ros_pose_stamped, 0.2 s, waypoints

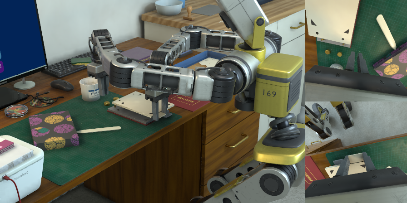R 310 139 48, 1 0 -100, 15 99 0, 39. L 540 161 97, 0 0 -100, 15 99 0, 10. Base. Camera -524 1561 843, 47 -78 -41, -86 -52 -1
right_pose: {position: {x: 0.3100, y: 0.1394, z: 0.0478}, orientation: {x: 0.075, y: 0.997, z: 0.000, w: 0.004}}
right_gripper: {position: 0.0394}
left_pose: {position: {x: 0.5399, y: 0.1610, z: 0.0966}, orientation: {x: -0.074, y: -0.997, z: -0.001, w: 0.001}}
left_gripper: {position: 0.0100}
base: {forward: 0.0000, left: 0.0000, turn_left: 0.000}

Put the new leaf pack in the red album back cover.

right_pose: {position: {x: 0.3231, y: 0.1372, z: 0.0440}, orientation: {x: 0.076, y: 0.997, z: 0.001, w: 0.008}}
right_gripper: {position: 0.0294}
base: {forward: -0.0001, left: 0.0000, turn_left: 0.000}
